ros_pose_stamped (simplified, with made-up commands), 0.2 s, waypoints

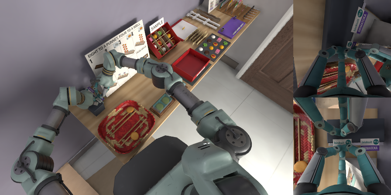R 641 -42 74, -9 52 -85, 93 -26 -27, 0, tips 0 -6 145, 5 3 145, -6 4 146. L 631 7 76, 23 -40 -89, 80 -45 40, 0, tips 0 5 147, 7 -3 146, -3 -4 146. Base. Camera 109 100 873, 38 -37 -85, -63 -77 5
right_pose: {position: {x: 0.6407, y: -0.0417, z: 0.0742}, orientation: {x: -0.787, y: -0.552, z: -0.116, w: 0.250}}
right_gripper: {position: 0.0000}
right_thumb: {thumb_x: 0.0000, thumb_y: -0.0059, thumb_z: 0.1446}
right_index: {index_x: 0.0052, index_y: 0.0027, index_z: 0.1453}
right_middle: {middle_x: -0.0063, middle_y: 0.0043, middle_z: 0.1464}
left_pose: {position: {x: 0.6310, y: 0.0072, z: 0.0756}, orientation: {x: 0.851, y: 0.469, z: 0.004, w: 0.235}}
left_gripper: {position: 0.0000}
left_thumb: {thumb_x: 0.0000, thumb_y: 0.0050, thumb_z: 0.1467}
left_index: {index_x: 0.0065, index_y: -0.0025, index_z: 0.1461}
left_middle: {middle_x: -0.0033, middle_y: -0.0040, middle_z: 0.1462}
base: {forward: 0.0000, left: 0.0000, turn_left: 0.000}

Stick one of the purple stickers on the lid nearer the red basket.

right_pose: {position: {x: 0.6418, y: -0.0447, z: 0.0795}, orientation: {x: -0.787, y: -0.552, z: -0.115, w: 0.251}}
right_gripper: {position: 0.0281}
right_thumb: {thumb_x: 0.0000, thumb_y: 0.0139, thumb_z: 0.1313}
right_index: {index_x: -0.0217, index_y: -0.0126, index_z: 0.1213}
right_middle: {middle_x: 0.0225, middle_y: -0.0130, middle_z: 0.1205}
left_pose: {position: {x: 0.6313, y: 0.0073, z: 0.0677}, orientation: {x: 0.852, y: 0.470, z: 0.005, w: 0.233}}
left_gripper: {position: 0.0390}
left_thumb: {thumb_x: 0.0000, thumb_y: -0.0222, thumb_z: 0.1272}
left_index: {index_x: -0.0246, index_y: 0.0140, index_z: 0.1173}
left_middle: {middle_x: 0.0277, middle_y: 0.0157, middle_z: 0.1155}
base: {forward: 0.0000, left: -0.0001, turn_left: 0.000}
